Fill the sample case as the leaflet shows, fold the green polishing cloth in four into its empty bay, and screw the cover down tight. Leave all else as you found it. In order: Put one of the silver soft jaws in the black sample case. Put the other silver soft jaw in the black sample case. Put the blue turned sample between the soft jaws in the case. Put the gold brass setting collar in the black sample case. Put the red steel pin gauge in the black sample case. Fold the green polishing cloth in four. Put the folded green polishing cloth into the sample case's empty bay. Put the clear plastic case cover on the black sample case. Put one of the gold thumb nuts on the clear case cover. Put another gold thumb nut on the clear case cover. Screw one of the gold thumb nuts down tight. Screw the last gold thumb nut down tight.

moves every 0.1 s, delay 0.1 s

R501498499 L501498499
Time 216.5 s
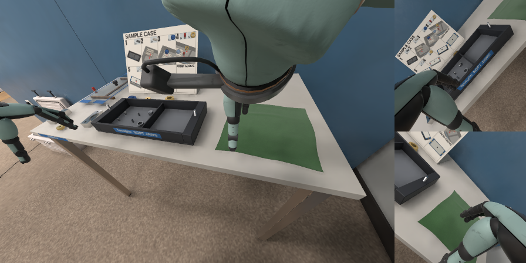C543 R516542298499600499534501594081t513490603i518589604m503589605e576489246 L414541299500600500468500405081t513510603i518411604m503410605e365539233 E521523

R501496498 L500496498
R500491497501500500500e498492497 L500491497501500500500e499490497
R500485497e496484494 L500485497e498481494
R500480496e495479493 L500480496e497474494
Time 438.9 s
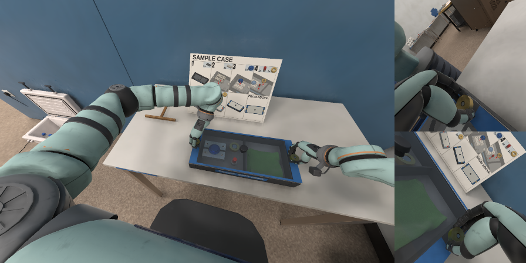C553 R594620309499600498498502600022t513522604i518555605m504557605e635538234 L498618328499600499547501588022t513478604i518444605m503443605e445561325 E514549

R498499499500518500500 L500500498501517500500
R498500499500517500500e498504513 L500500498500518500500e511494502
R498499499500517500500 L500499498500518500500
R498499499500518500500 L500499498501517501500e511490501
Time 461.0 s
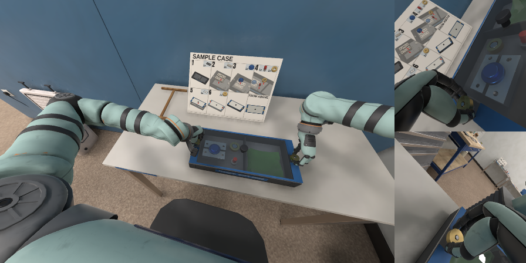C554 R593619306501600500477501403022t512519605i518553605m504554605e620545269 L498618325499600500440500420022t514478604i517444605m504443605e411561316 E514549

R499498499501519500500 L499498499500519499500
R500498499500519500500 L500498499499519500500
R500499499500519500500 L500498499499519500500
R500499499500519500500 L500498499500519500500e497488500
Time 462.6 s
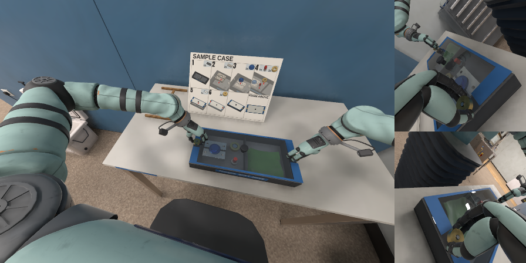C554 R593619308501600499401501484022t512520604i518553605m503556605e631542250 L498618326500600500403501525022t512478604i518444605m504443605e410551317 E514549

R500499499500518500500 L499498500501519501500
R500499499500518500500e503494489 L499498500500519500500
R500499499500519500500 L499498500500519500500
R501499499500519500500 L499498500500519500500t502481494i500513496e515502506
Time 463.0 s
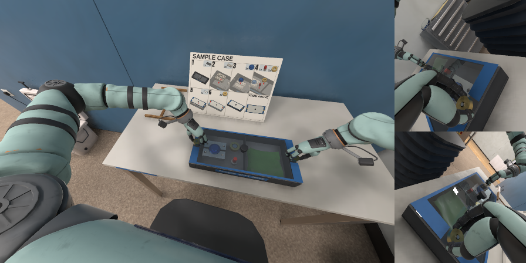C554 R593619308501600499401501513022t512520604i518553605m503556606e633540245 L497617326500600500415500552022t512478604i518444605m504442605e413554319 E514549

R501499499501519500500 L500498500500519500500
R501498498501519499500 L500498500501519501500
R501498498500519499500 L500498500501519501500
R501498498500519500500 L500498500500519500500
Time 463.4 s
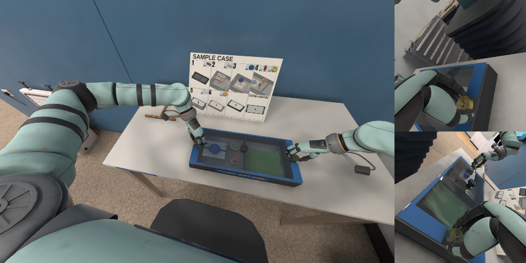C554 R593619308501600499409501541022t513520604i518554605m503556606e634538239 L497618327500600500434500575022t513478604i519444605m504442605e420555321 E514549

R501498498500519500500 L500498500500519500500
R501498498500519500500 L500498500501519500500
R500499498500519500500t503519494i498484494m501490496e498489500 L500498499501519500500
R500499498500519499500 L500499500500518501500
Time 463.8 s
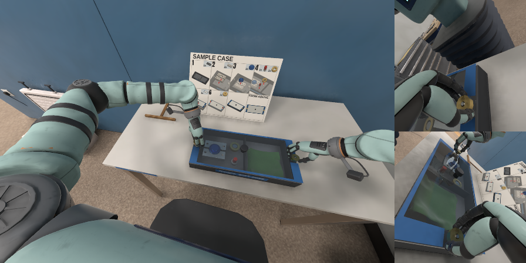C554 R594619308500600498425501566022t513521604i518555606m503556606e634535236 L497618327501600500459500591022t513478604i519444605m504442605e426556323 E514549

R501499498500519499500 L500498500500518501500
R501499497500519499500 L499498500501519500500
R500499497500519500500 L500498500501519500500
R500499497500519500500 L500498500501519501500
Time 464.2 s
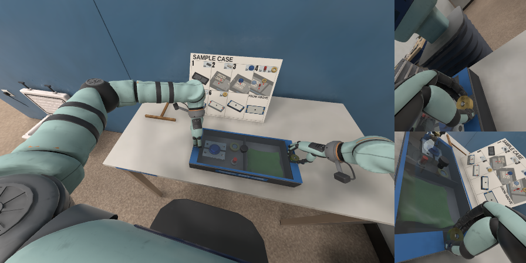C554 R594620309500600498447501585022t515521604i517555606m503556606e633530237 L498618328501600499486501599022t513478604i519444605m504442605e433556325 E514549

R500499497500519499500 L500498499501519501500
R500498498500519499500t501518495 L500498499500519500500
R500498498500519500500 L500498500500519500500
R500498498500519500500 L500498500501519500500
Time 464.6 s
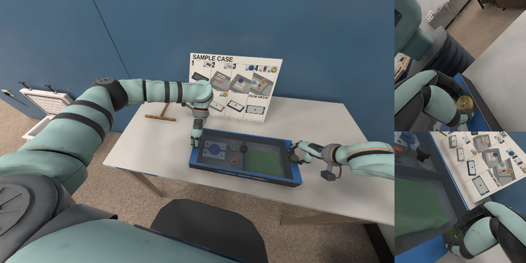C554 R594620309499600498474501597022t514521604i517555606m503556606e634533234 L498618328500600499516501599022t513477604i519444605m504442605e440556325 E514549

R500498498500519499500 L500498499501519500500
R500499498501519499500 L500499499501519500500
R500499499501520499500t500518494i500483494 L500498499501519500500
R500498498500520499500 L500498499500519501500
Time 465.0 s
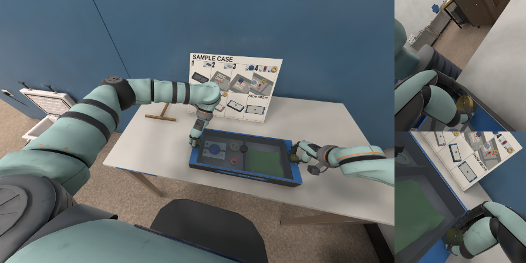C554 R594620309499600499503501600022t514521605i517555606m503556606e634536235 L498618328500600500544500590022t513477604i519444605m504442605e445555326 E514549

R500498498500519500500 L500499499500518501500
R500499498500519500500e497503515 L500498499501518500500
R500499498500519499500 L500498498501519500500
R500498498499519499500 L500498499500519500500
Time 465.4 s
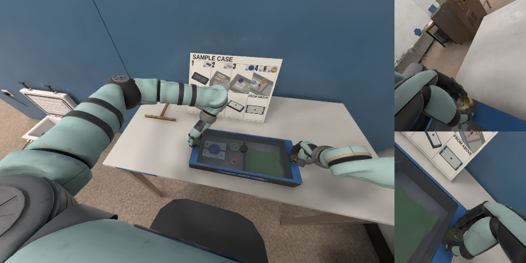C554 R594619309498600500533501594022t514521604i518555605m504556606e634538240 L498618328500600500568500573022t513477604i519444605m504442605e449554326 E514549

R500498498499519499500t499519495 L500498499500519500500
R500498498500518499500 L500498499500518500500
R500498498500511499500 L500498499500511500500
Lt502482494i498514495
